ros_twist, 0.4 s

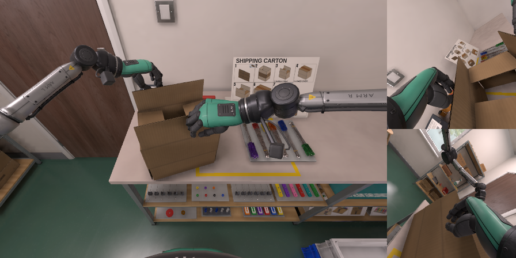R 393 -13 1080, 29 40 -87, -9 92 39, 7, tips 15 36 124, 21 58 125, 4 57 125, -12 59 122, -26 60 109. L 590 133 1096, 21 -31 -93, -52 77 -37, 7, tips 14 -36 124, 21 -58 126, 4 -58 125, -13 -59 121, -28 -60 109. Base. Head 0 45. Camera 94 0 1414, 68 0 -73, 0 -100 0

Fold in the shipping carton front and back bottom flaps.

right_twist: {linear: {x: 0.051, y: 0.013, z: -0.009}, angular: {x: 0.00, y: 0.00, z: 0.00}}
right_gripper: {position: 0.006}
right_thumb: {thumb_x: 0.000, thumb_y: 0.000, thumb_z: 0.000}
right_index: {index_x: 0.000, index_y: 0.000, index_z: 0.000}
right_middle: {middle_x: 0.000, middle_y: 0.000, middle_z: 0.000}
right_ring: {ring_x: 0.000, ring_y: 0.000, ring_z: 0.000}
right_little: {little_x: 0.000, little_y: 0.000, little_z: 0.000}
left_twist: {linear: {x: -0.061, y: -0.015, z: -0.010}, angular: {x: 0.00, y: 0.00, z: 0.00}}
left_gripper: {position: 0.007}
left_thumb: {thumb_x: 0.000, thumb_y: 0.000, thumb_z: 0.000}
left_index: {index_x: 0.000, index_y: 0.000, index_z: 0.000}
left_middle: {middle_x: 0.000, middle_y: 0.000, middle_z: 0.000}
left_ring: {ring_x: 0.000, ring_y: 0.000, ring_z: 0.000}
left_little: {little_x: 0.000, little_y: 0.000, little_z: 0.000}
cmd_vel: {linear: {x: 0.000, y: 0.000}, angular: {z: 0.000}}
head: {pan: 0.00, tilt: 0.00}
